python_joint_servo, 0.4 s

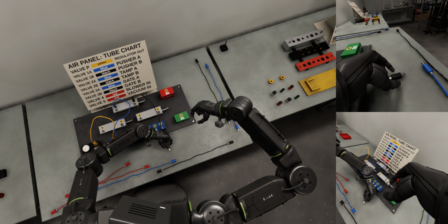R joints 91 78 -76 117 116 -63 10, 430 -221 379, -25 35 -90, 82 58 0, 14, tips 12 21 105, 13 58 105, 5 37 62, -8 34 56, -18 33 50. L joints 46 14 -79 69 100 -48 -27, 404 -97 19, -51 -23 -83, -37 93 -3, 14, tips 12 -21 105, 13 -58 105, 5 -37 62, -8 -34 55, -18 -33 50. Torso joints 848. Base. Camera 160 -85 1220, 35 -3 -94, -9 -100 -1
right.servo_j([1.585, 1.361, -1.329, 2.040, 2.024, -1.103, 0.183])
right.gripper.move(0.014)
right.move_thumb(0.012, 0.021, 0.105)
right.move_index(0.013, 0.058, 0.105)
right.move_middle(0.005, 0.037, 0.062)
right.move_ring(-0.008, 0.034, 0.056)
right.move_little(-0.018, 0.033, 0.050)
left.servo_j([0.806, 0.241, -1.377, 1.200, 1.746, -0.838, -0.464])
left.gripper.move(0.014)
left.move_thumb(0.012, -0.021, 0.105)
left.move_index(0.013, -0.058, 0.105)
left.move_middle(0.005, -0.037, 0.062)
left.move_ring(-0.008, -0.034, 0.055)
left.move_little(-0.018, -0.033, 0.050)
torso.move(0.848)
base.move(0.000, 0.000, 0.000)

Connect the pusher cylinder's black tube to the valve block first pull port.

right.move_thumb(0.012, 0.020, 0.105)
right.move_index(0.012, 0.058, 0.105)
right.move_ring(-0.008, 0.034, 0.055)
right.move_little(-0.017, 0.033, 0.049)
left.servo_j([0.795, 0.234, -1.375, 1.181, 1.744, -0.832, -0.485])
left.move_thumb(0.013, -0.022, 0.105)
left.move_index(0.013, -0.056, 0.105)
left.move_ring(-0.008, -0.034, 0.056)
